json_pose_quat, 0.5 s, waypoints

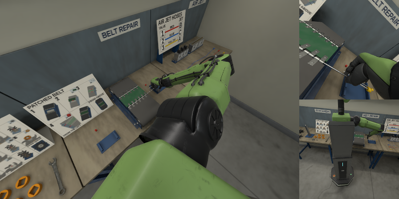R 367 -544 114, 10 -10 -99, 95 -29 13, 0, tips 15 40 125, 25 53 126, 6 55 125, -10 43 55. Base. Head -56 56. Camera 90 -59 767, 31 -46 -83, -83 -56 0
{"arm": {"position": [0.367, -0.544, 0.114], "rotation": [0.070, 0.804, 0.590, 0.013], "gripper": 0.000, "thumb": [0.015, 0.040, 0.125], "index": [0.025, 0.053, 0.126], "middle": [0.006, 0.055, 0.125], "ring": [-0.010, 0.043, 0.055]}, "base": [0.000, 0.000, 0.000], "head": [-0.978, 0.980]}

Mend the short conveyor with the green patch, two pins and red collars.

{"arm": {"position": [0.369, -0.532, 0.113], "rotation": [0.065, 0.804, 0.591, 0.011], "thumb": [0.018, 0.057, 0.119], "index": [0.022, 0.046, 0.123], "middle": [0.006, 0.048, 0.121]}}
